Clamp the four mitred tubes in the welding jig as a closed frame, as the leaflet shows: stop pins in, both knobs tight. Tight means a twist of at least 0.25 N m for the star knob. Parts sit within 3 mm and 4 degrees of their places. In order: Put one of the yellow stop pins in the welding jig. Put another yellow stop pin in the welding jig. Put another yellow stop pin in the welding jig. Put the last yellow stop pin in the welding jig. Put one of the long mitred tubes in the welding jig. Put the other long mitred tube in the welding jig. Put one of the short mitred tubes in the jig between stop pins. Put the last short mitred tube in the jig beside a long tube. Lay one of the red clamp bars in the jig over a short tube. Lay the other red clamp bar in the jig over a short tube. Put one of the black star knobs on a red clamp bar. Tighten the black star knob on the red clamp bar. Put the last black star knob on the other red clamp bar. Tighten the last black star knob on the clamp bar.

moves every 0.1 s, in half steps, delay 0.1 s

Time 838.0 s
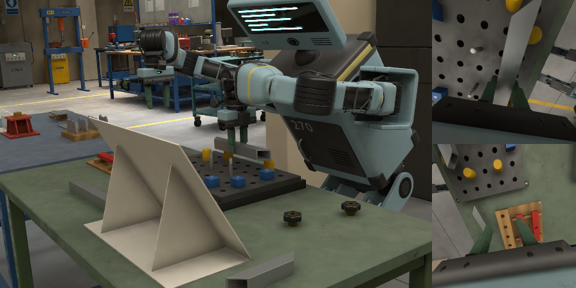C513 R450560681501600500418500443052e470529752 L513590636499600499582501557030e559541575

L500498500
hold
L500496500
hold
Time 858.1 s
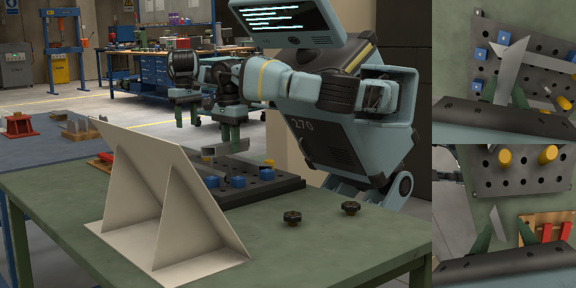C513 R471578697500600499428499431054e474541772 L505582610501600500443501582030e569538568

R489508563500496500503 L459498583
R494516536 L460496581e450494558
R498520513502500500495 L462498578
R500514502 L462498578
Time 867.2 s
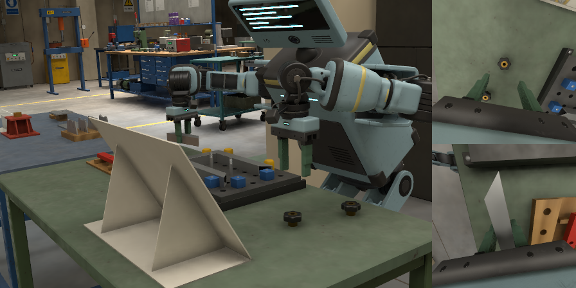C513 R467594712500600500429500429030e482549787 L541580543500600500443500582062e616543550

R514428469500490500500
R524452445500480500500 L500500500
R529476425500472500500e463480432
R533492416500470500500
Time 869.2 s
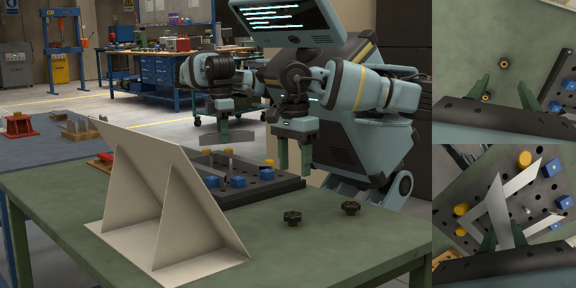C513 R502580629500600500525500403030e475537703 L541580543500600500443500582062e616543550

R537500416498468500500
R535498418498470500500
R533504418498470500500
R531514425498470500500
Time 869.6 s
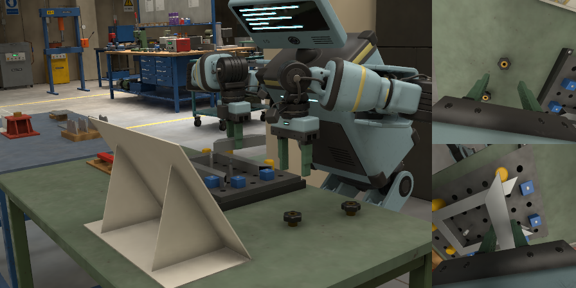C513 R510580611500600500547500412030e486537686 L541580543500600500443500582062e616543550

R521534449498482500500e539514456
R509550474500494500500
R499546492
R500530498
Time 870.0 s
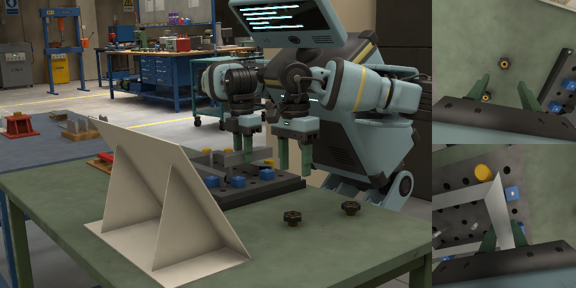C513 R515589601500600500557500418030e495540676 L541580543500600500443500582062e616543550

R498512500
R500504500
hold
hold
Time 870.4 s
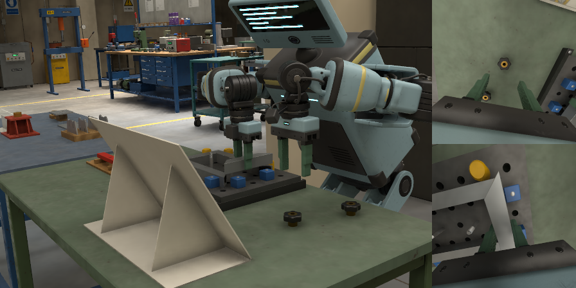C513 R514592601500600500556500417030e495543676 L541580543500600500443500583062e616543550

hold
R497500496
R495504495
R497506496
R498508498
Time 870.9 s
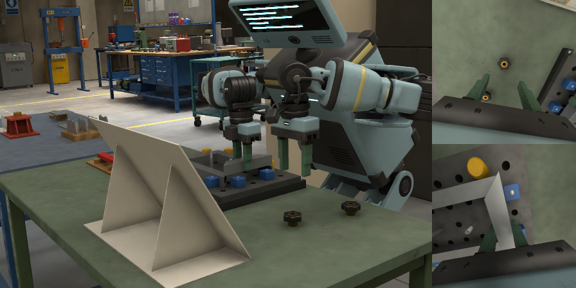C513 R514593600500600500556500417030e495543675 L541580543500600500443500582062e616543550

R498506500
R498504502
R499504504
R499506504
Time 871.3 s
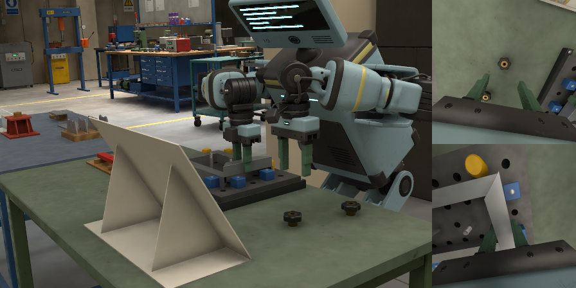C513 R514594600499600499557500418030e495544675 L541580543500600500443500582062e616543550

R498510502
R498514502502500498500
R498522502
R498528502
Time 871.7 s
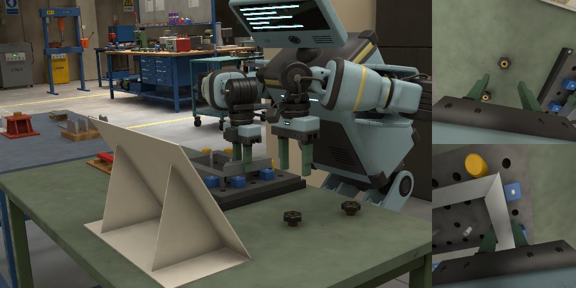C513 R514594600498600499557500418030e495544675 L541580543499600500443500582062e616543550

R498528502
R496530503
R496534501
R496538501
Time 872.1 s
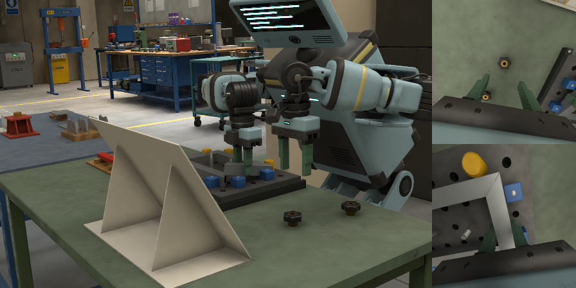C513 R514596601498600498557500418030e494545676 L541580543499600500443500582062e616543550

R496540501
R496540501
R496540501
hold
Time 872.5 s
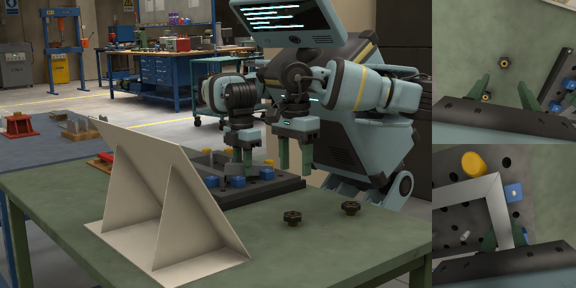C513 R514597601499600499557500418029e494546675 L541580544499600500443500583062e616543550

hold
R496524501e497506505
R496512503
R496502503
R496494503
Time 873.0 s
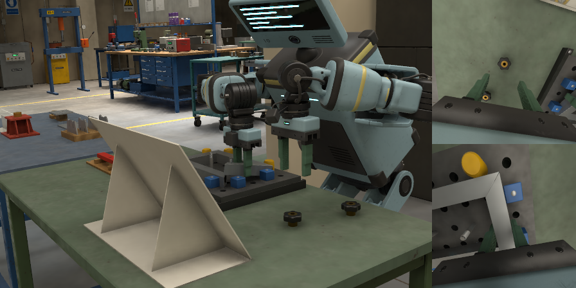C513 R514597601499600499557500418030e494545676 L541580543499600500443500582062e616543550

R496488501501500496500
R502486500503500493500
R504488499506500491500
R506488499512500486500
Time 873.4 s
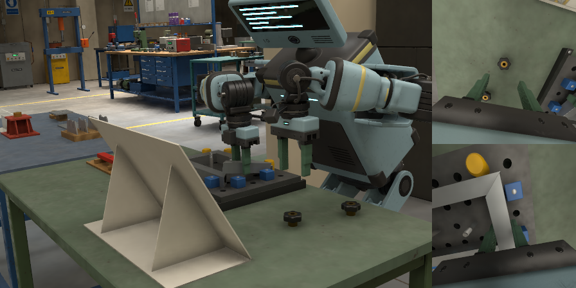C513 R513595601503600501557499417030e494545676 L541580543500600500443500583062e616543550

R504488501513500481500
R504488501511500482500
R502492502506500489500
R502496500
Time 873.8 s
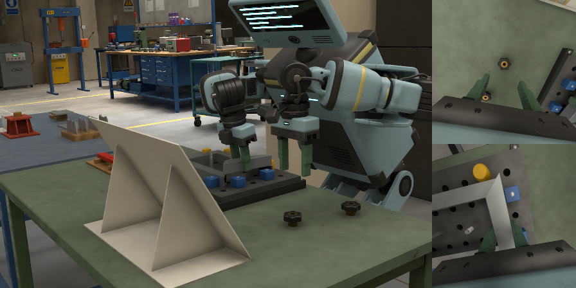C513 R514593601514599509556499417030e498546672 L541580543500600500443500582062e616543550

hold
hold
hold
R498498500502500500500
hold
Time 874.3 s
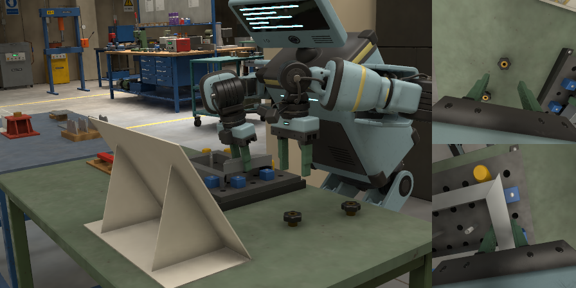C513 R514593601516598510557499418030e499546672 L541580543500600500443500583062e616543550

R502502502502500498500
R504504501e500516500
R502506502
R500506502
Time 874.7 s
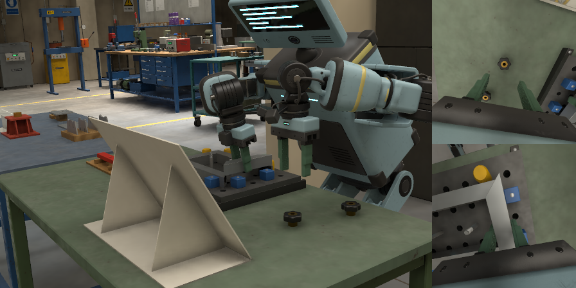C513 R515594601517598511557499418030e499548671 L541580543500600500443500582062e616543550

R498504500
R498502502
hold
hold
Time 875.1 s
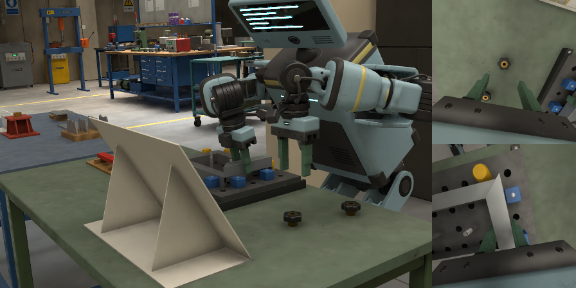C513 R514595601517598511557500418030e499549672 L541580543500600500443500582062e616543550

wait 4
R498498500
hold
R498500500
hold
hold
hold
R496500503
hold
R496502503
R496506503
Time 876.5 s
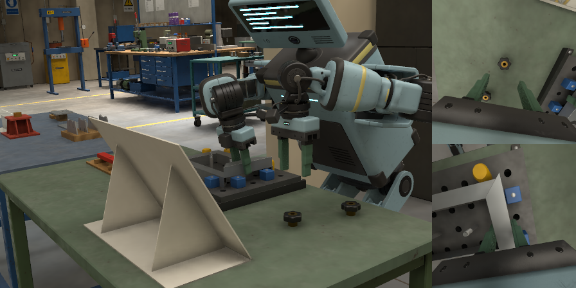C513 R514595601517598511557499418030e498549672 L541580543500600500443500582062e616543550

R496508503
R496508503
R496506501
R498504500502500500500
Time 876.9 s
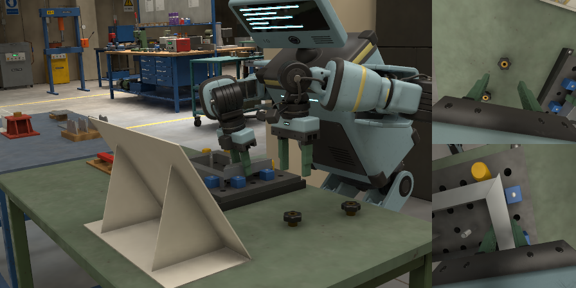C513 R514596601517598511557499418030e498550672 L541580543500600500443500582062e616543550

hold
hold
hold
R498504500 L500500500
R498508500
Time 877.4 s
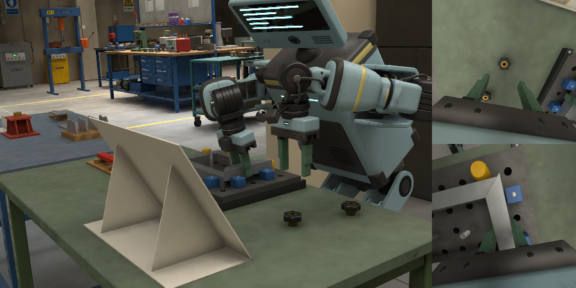C513 R514597601517598511557500418030e499551672 L541580543500600500443500582062e616543550

R498512500
R498512500
R498510502
R498508502
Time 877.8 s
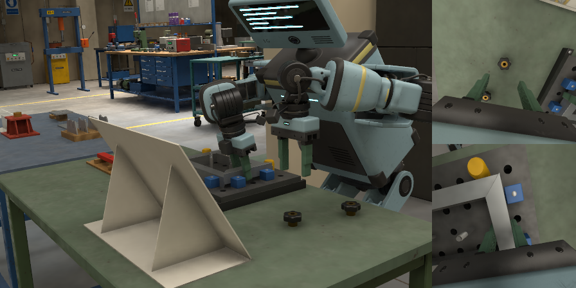C513 R514600601517598511557500418030e499552672 L541580543500600500443500583062e616543550

hold
hold
R498500500
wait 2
R498502500500500500514
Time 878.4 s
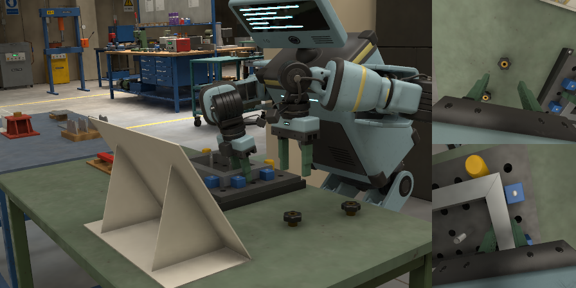C513 R514601601517598511556500417030e499553672 L541580543500600500443500582062e616543550

hold
hold
hold
hold
hold
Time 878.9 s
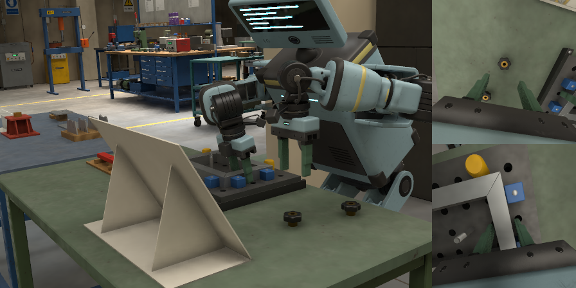C513 R514601601517598512556500417044e499553672 L541580543500600500443500582062e616543550

R500500500
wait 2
R502478500
R500454500498500500500
R498434502495502507500
R493426503492502512505e488450514
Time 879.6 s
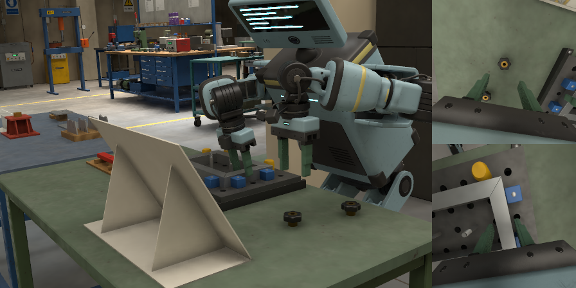C513 R514594601516598510556499417044e498550672 L541580543500600500443500582062e616543550

R485430509487504519500
R475440519486508525497
R461458540491516518500
R448472557496526509500
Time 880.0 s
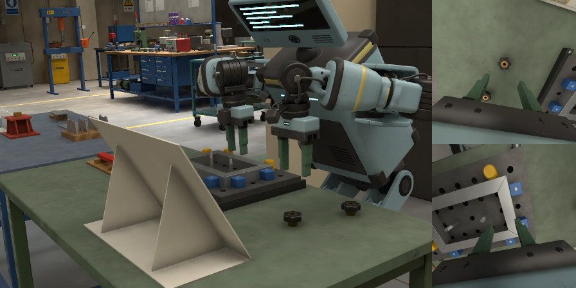C513 R510580605502600501552500415046e494540677 L541580543500600500443500583062e616543550

R439486566498530502500e442492570
R436494573500532500500
R436498573502532498500
R436498573502530498504
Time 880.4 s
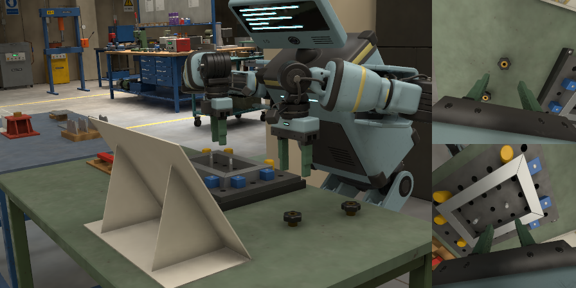C513 R498577617499600499534500406046e482538691 L541580543500600500444500583062e616543550

R434500571502530500500
R432502570500532500500e467498573
R434500569500532500497
R434498571500532500500
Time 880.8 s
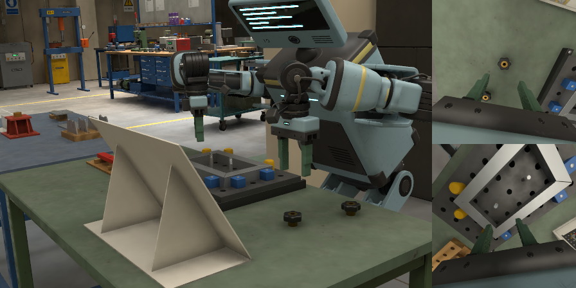C513 R482577635500600499508499400050e473540707 L541580543499600500443500582062e616543550

R434500573502530500500
R435502575502530500500
R436502573500532500500
R438500569500532500500e492500567
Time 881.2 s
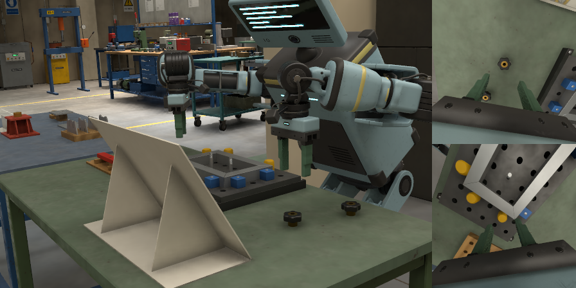C513 R468577651500600500485500401047e468541724 L541580543500600500443500583062e616543550

R436500569502532500500
R434500569502530500505
R434502569500530500500
R436502569500530500500
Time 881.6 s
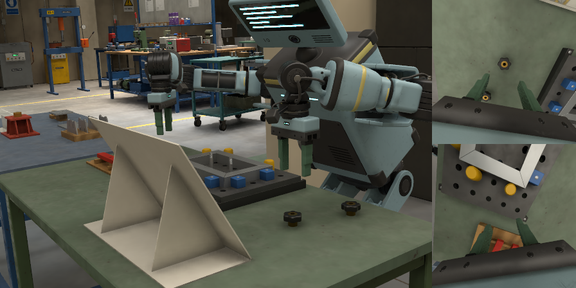C513 R455577664500600500464500407052e467542738 L541580543499600500443500582062e616543550

R438500571500530500497e504498552
R438498573500532502500
R438498571500532502500
R434498571500532500500
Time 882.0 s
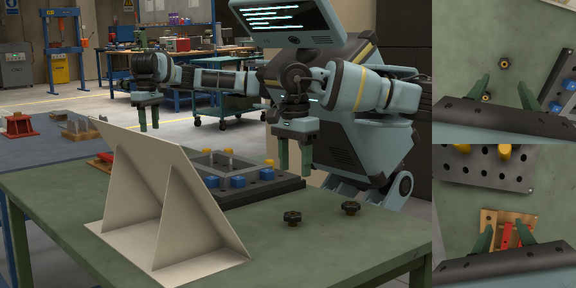C513 R440577681500600500441500419049e467543749 L541580543500600500443500582062e616543550

R434500571500532500500
R436502571500530500500e505496528
R437508567502530500504
R444518559500528500500
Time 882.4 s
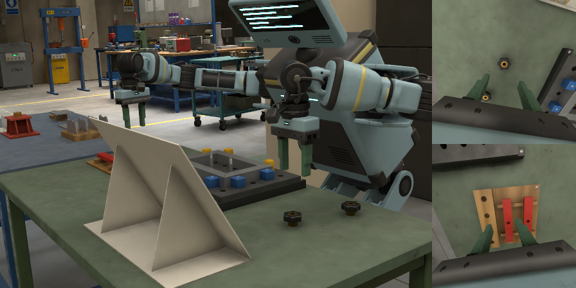C513 R426578696500600499424500435049e469543757 L541580543499600500443500582062e616543550

R466540535500518502497
R485554515
R498548502
R500534500
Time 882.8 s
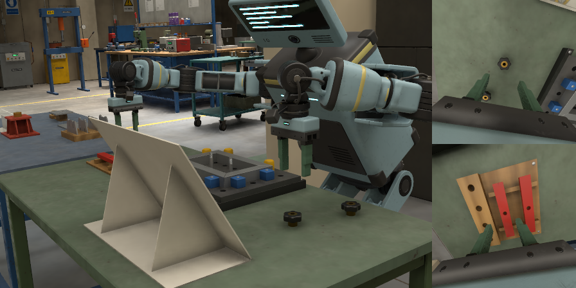C513 R419586703500600500417500444050e469546760 L541580543500600500443500582062e616543550

R500518500
R502506500
hold
hold
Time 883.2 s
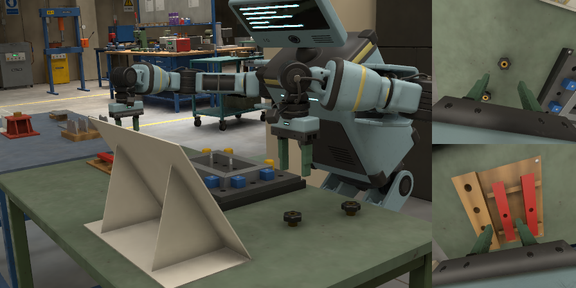C513 R419590703500600500417499444050e469548761 L541580543500600500443500582062e616543550

R500500500
hold
R500502500
R500510498
R500522498
R500534498
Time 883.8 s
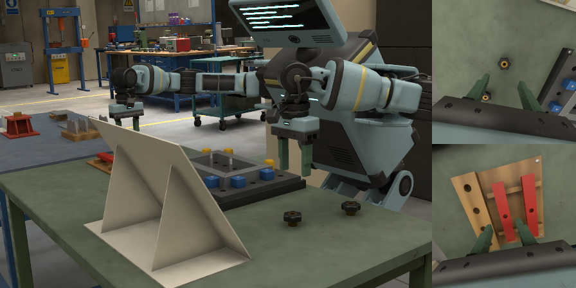C513 R419590703500600500417499444050e469548761 L541580543500600500443500582062e616543550

R498540498502500498503
R498542498e500510498
R497544496500500500496
R498538498
